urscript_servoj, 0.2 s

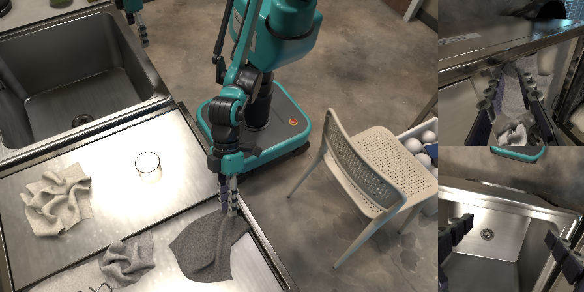R joints -23 29 124 0 90 23, 530 35 113, 0 0 -100, 0 100 0, 116. L joints 38 47 140 -17 61 -29, 539 658 14, 23 50 -84, -13 87 48, 25. Torso joints 201. Camera 736 978 856, -26 -49 -83, -88 47 0
servoj([-0.4023, 0.4996, 2.1648, -0.0007, 1.5697, 0.4027]) # right
rq_move(0) # right
servoj([0.6631, 0.8287, 2.4489, -0.2972, 1.0606, -0.5092]) # left
rq_move(200) # left
set_torso([0.201])

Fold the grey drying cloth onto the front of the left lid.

servoj([0.6669, 0.7735, 2.3671, -0.2887, 1.0644, -0.4733]) # left
